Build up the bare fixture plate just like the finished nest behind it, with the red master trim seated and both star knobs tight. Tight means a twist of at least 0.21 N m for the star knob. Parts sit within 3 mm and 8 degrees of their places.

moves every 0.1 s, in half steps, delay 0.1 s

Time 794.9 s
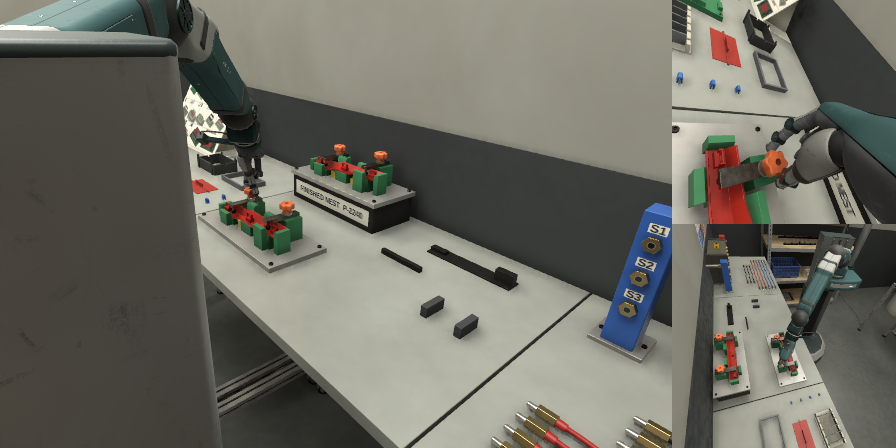C524 R448590506500600500511500599003t500533625i531559625m507544572e439496399

Rt508501499i494497498
Rt509501499i493497498
Rt511502499i493497498
Rt512503499i492497498
Rt512504499i492496498
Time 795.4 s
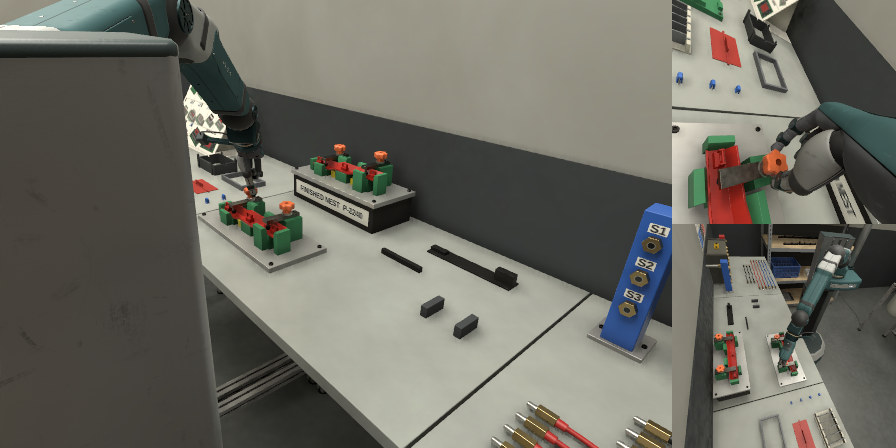C524 R448591506500600499511501599012t509527625i521564625m507544572e439496399

Rt511505499i494495499
hold
Rt504497500i497503501
Rt503494500i498506500
Rt500494500i499506500
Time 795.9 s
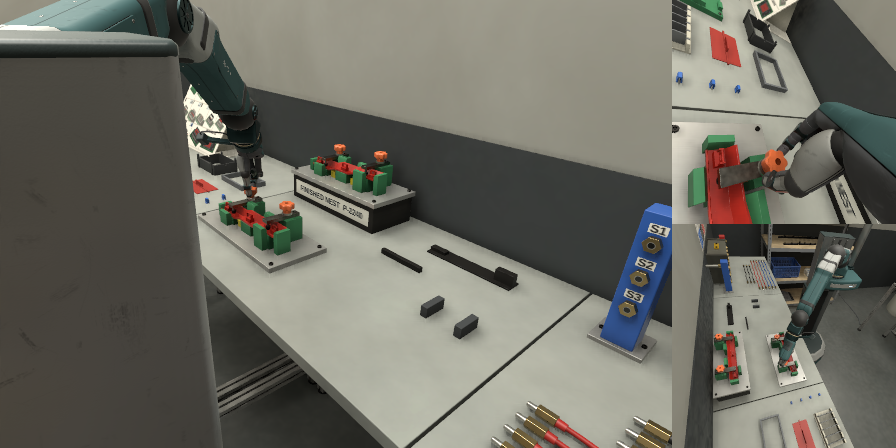C524 R448590506500600500511500599017t516523625i515568626m507544572e439496399

Rt493497500i507503500
Rt485502500i514498500
Rt482508500i518493500
Rt486510499i512491499
Rt495510499i504491499
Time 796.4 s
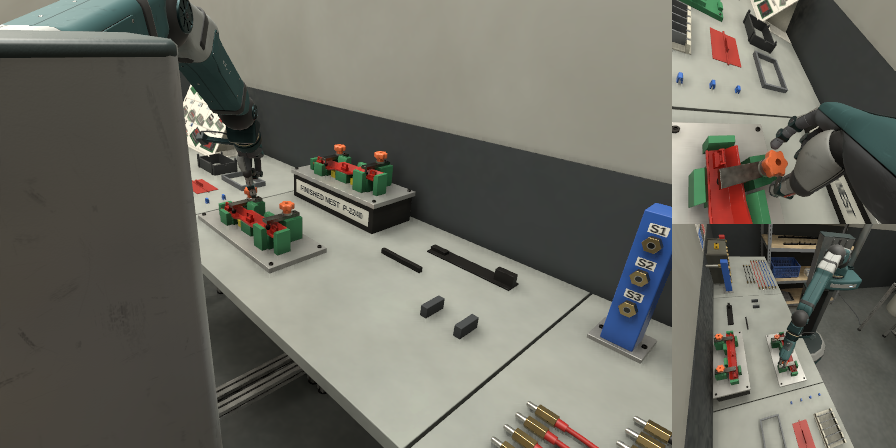C524 R448590506500600499511501599011t497528625i533563625m507544572e439496399

Rt503510500i497491499
Rt507509500i495491498
Rt507505501i495494499
Rt507503500
Rt508502500i495496499
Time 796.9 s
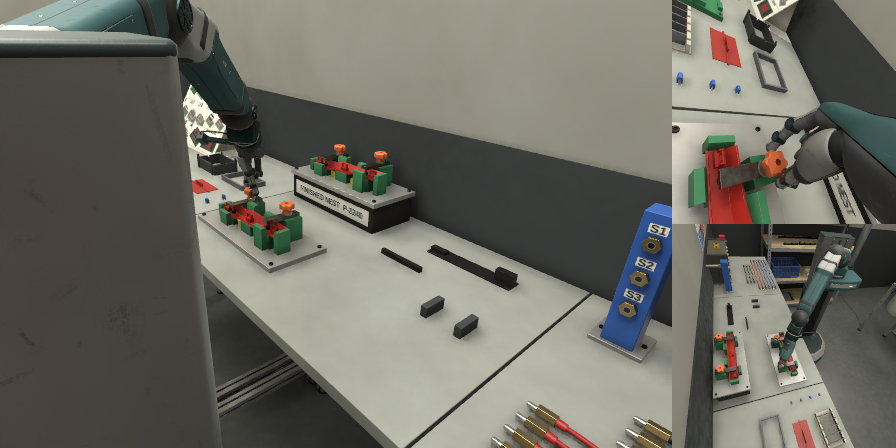C524 R448590506500600500511500599004t500533625i530560625m507544572e439496399

Rt509502499i493497498
Rt510501499i492497498
Rt512502499i492497498
Rt512504499i492496498
Rt511505498i493495498
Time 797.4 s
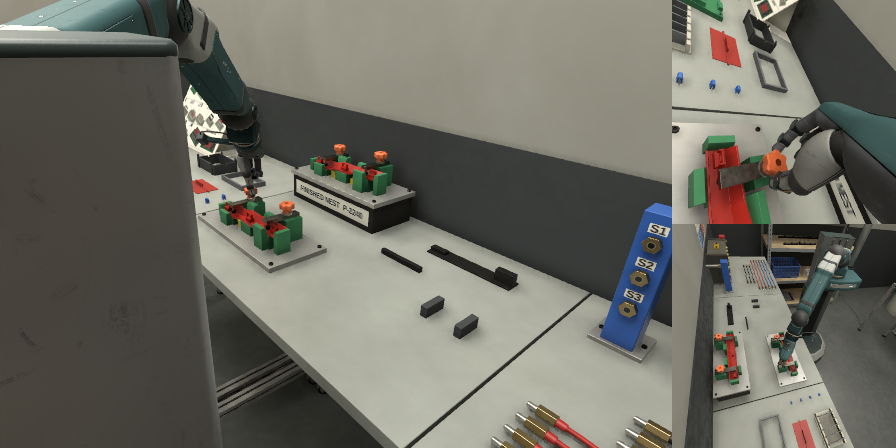C524 R448591506500600500511500599012t509527625i520565625m507544572e439496399

Rt509506498
Rt505498500i497502500
Rt503495500i498505500
Rt502494500i499506500
R500500500t496496500i503504500
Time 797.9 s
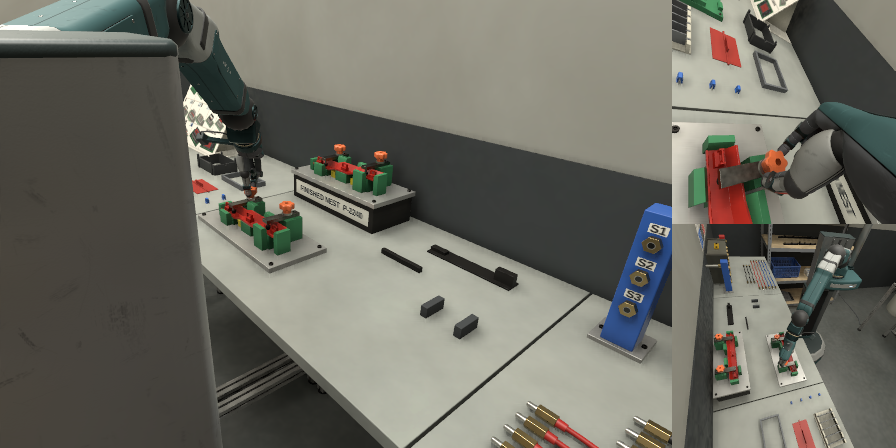C524 R448590506500600500511500599019t516522625i514569625m507544572e439496399

Rt488500500i511500500
Rt482506500i517495500
Rt483509500i515492500
Rt491509500i508491500
Rt500510500i500491499
